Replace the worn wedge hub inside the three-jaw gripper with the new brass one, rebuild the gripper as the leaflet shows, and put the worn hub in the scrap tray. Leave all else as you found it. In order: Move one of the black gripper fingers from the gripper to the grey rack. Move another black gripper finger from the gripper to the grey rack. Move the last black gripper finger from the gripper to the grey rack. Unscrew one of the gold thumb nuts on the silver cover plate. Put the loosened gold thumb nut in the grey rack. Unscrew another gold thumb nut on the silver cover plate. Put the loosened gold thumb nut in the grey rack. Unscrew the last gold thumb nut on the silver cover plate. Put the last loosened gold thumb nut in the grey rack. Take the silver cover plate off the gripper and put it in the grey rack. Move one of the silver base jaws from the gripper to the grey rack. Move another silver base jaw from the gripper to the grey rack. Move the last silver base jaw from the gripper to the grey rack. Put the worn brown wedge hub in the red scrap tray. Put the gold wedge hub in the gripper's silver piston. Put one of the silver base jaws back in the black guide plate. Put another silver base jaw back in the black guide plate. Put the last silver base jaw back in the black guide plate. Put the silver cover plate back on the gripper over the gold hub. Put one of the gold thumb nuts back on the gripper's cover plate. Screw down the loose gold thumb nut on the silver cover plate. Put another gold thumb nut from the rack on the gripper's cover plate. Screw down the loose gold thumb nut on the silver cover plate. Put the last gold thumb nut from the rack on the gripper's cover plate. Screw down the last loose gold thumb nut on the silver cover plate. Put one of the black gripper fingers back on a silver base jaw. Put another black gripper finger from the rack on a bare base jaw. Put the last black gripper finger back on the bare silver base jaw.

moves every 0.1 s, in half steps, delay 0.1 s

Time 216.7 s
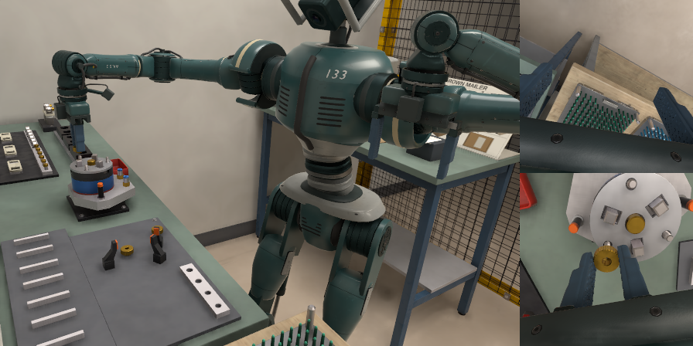C522 R386593505501600499558499419026e428548568 L566560414501600502578500437110e635531402

hold
R502500499
hold
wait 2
R501502497
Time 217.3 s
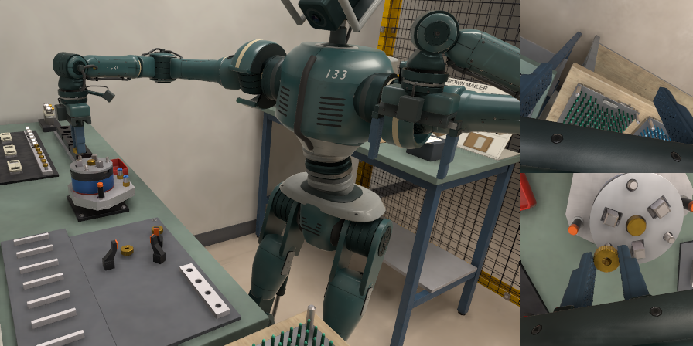C522 R386594505501600499558498419026e428548568 L566560414501600502578500437110e635531402

R501504497
R502508499
R502510499
R501510502
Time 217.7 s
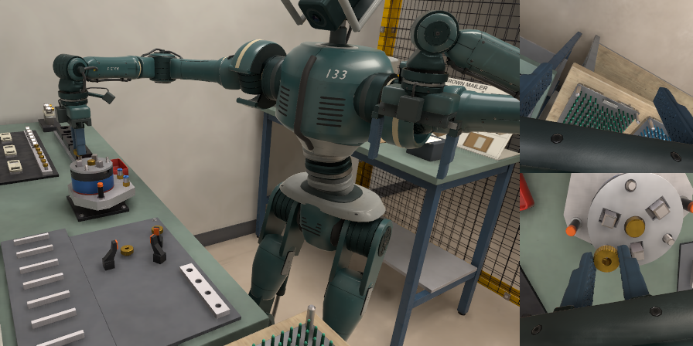C522 R386595504501600499558498419026e428548568 L566560414501600502578500437110e635531402

R500510500
R500510500
R500508500498502501500
R500504500498516501500
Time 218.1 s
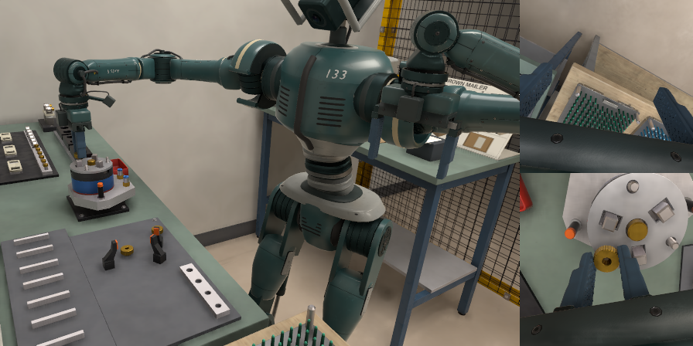C522 R386597504501600499558499419026e428548568 L566560414501600502578500437110e635531402

R502502499500534500500
R502502499500566500500e498492501
R502504499499594498500
R502502499499608498500
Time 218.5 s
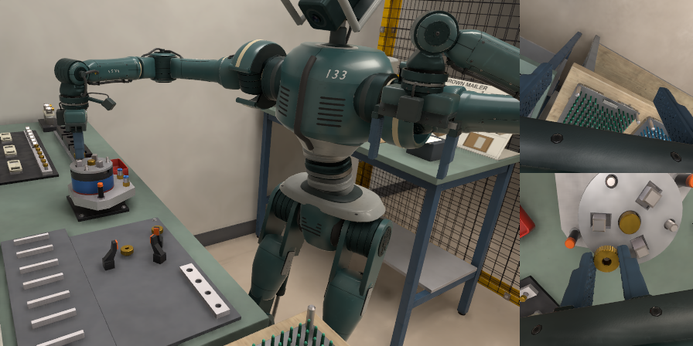C522 R385597505499600498524498403026e429548568 L566560414501600502578500437110e635531402

R502502499500610500500
R502502499500610500500
R502502499500610500500
R501502502500610500500
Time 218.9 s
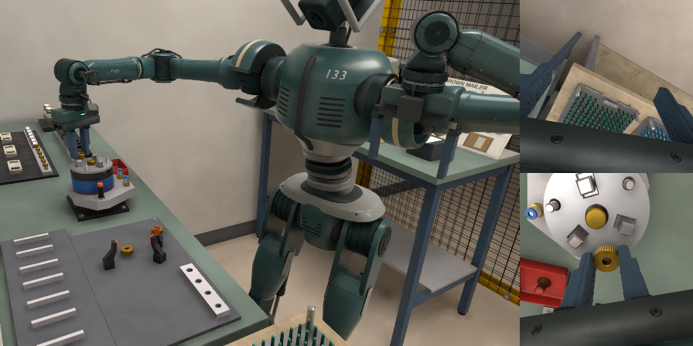C522 R384597506498600499444498417026e428548568 L566560414501600502578500437110e635531402

R503502501500610500500
R503502501500612500500
R503502501500610500500
R504502503500610500500
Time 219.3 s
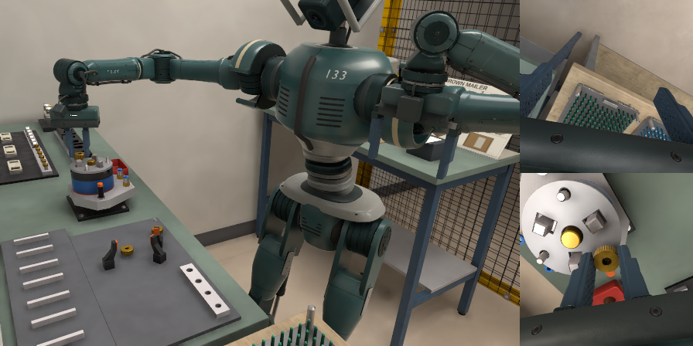C522 R384597507498600501401498486026e428548568 L566560414501600502578500437110e635531402

R504502503500610500500
R504502503500610500500
R505502502500610500500
R505502502500610500500
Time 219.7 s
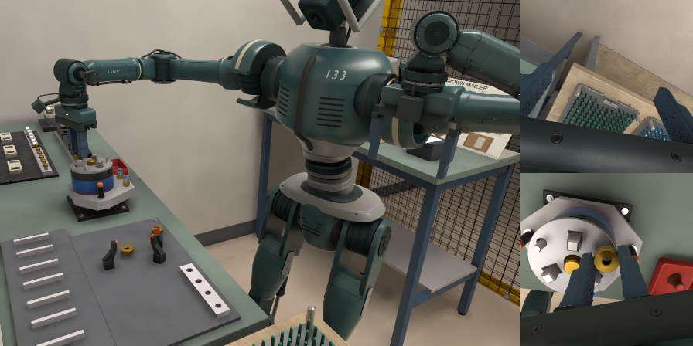C522 R386598508498600501424498565026e429548568 L566560414501600502578500437110e635531402

R505502502501610497500e501496502
R505502502501610497500
R505502502499610498500
R506502499499610498500
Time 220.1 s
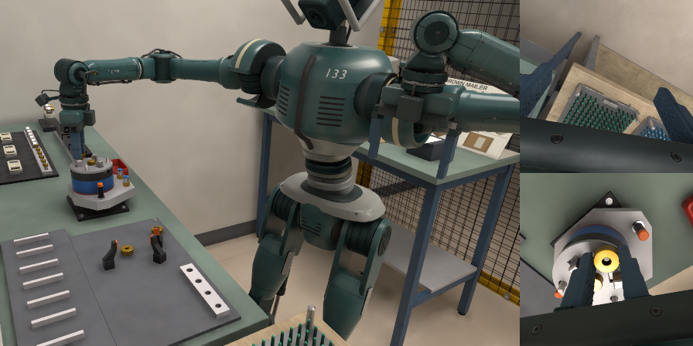C522 R387598508499600502497498600026e429548568 L566560414501600502578500437110e635531402

R506502499499610498500
R506502499499610498500
R506502499499610498500
R505502497499610498500
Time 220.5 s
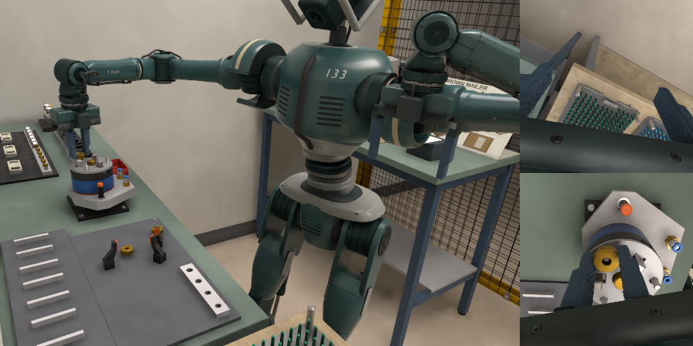C522 R388598506501600501573498569026e429548568 L566560414501600502578500437110e635531402

R505502497497610499500
R505502497497610499500e500492504
R505502497499602498500
R504502498499562498500
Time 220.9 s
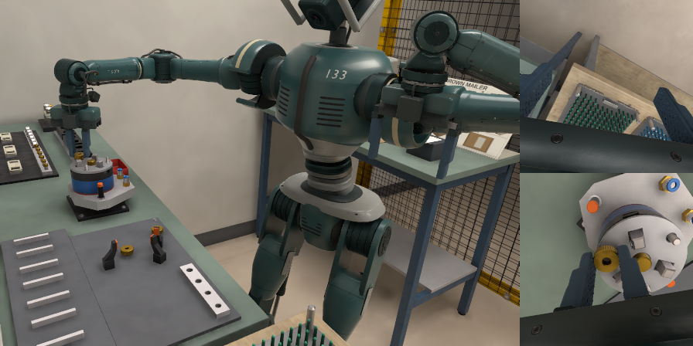C522 R387598505501600500600499492026e429548568 L566560414501600502578500437110e635531402

R504502498500522500500
hold
hold
R502502499499482498514
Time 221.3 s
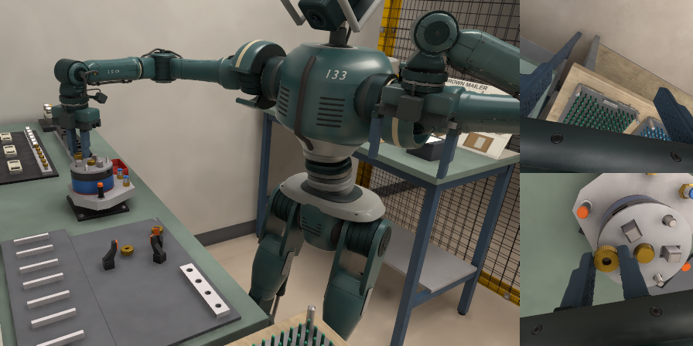C522 R387598505501600499596499474026e429548568 L566559414501600502578500437110e635531402

R501500497499462498507
R499500498500432500500
R498500501500406500500
R498498501500394500500
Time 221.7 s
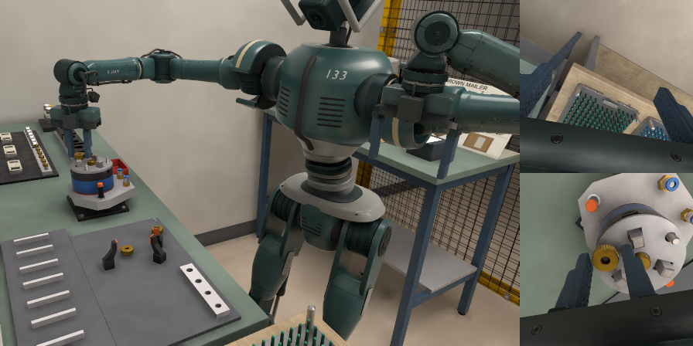C522 R388598505502600500599498512033e428548568 L566560414501600502578500437110e635531402

R500498500500392500500
R500500500500392500500
R500500500500390500500
R500500500500392500500
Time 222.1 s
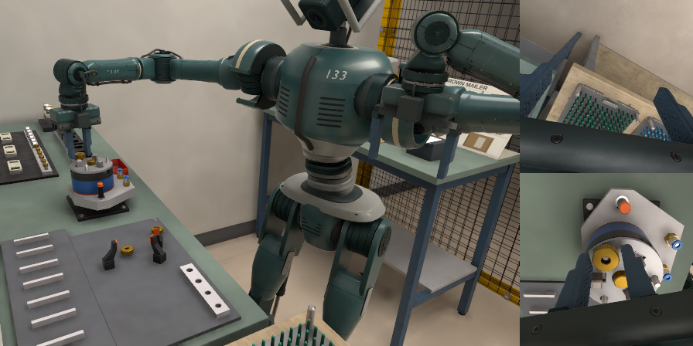C522 R388598507502600501559498581033e428548568 L566560414501600502578500437110e635531402

R500500500498392501500
R500500500498392501500
R501500502500392500500
R500500500500392500500
